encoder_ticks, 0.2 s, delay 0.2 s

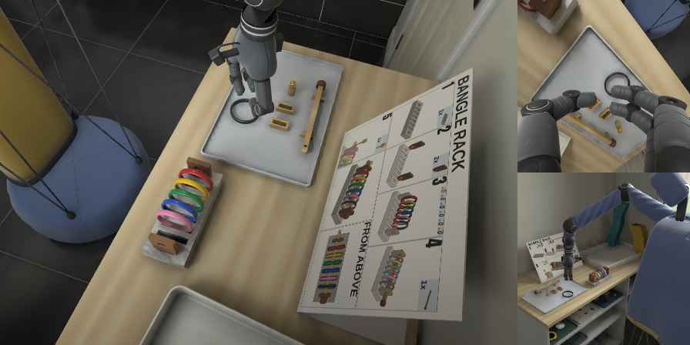R joints 106 16 -119 100 -62 14 40, 732 13 105, -5 3 -100, -68 73 6, 20, tips 0 -22 159, 15 20 160, -15 20 160. Torso joints 706. Base. Camera 900 -469 678, -13 48 -86, 93 36 6
3252,2234,697,3190,1338,2203,2501,20,0,-22,159,15,20,160,-15,20,160,706,0,0,2048

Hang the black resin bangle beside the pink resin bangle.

3230,2193,668,3178,1363,2148,2431,15,0,-20,158,15,19,160,-15,18,160,706,0,0,2048
